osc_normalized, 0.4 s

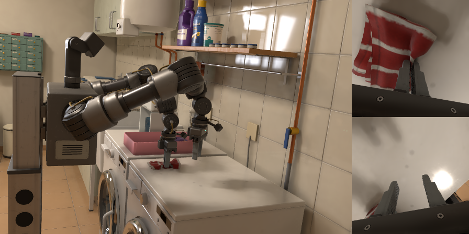R 535 -193 974, 0 0 -100, -64 -77 0, 44. L 473 -7 873, 0 0 -100, 1 -100 0, 5. Base. Camera -46 -1429 1375, 35 92 -18, 94 -34 8

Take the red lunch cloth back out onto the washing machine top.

[0.000, 0.000, 0.000, 0.000, 0.000, 0.000, 0.20, 0.002, -0.001, -0.004, 0.004, 0.001, 0.001, 1.00, 0.000, 0.000, 0.000]
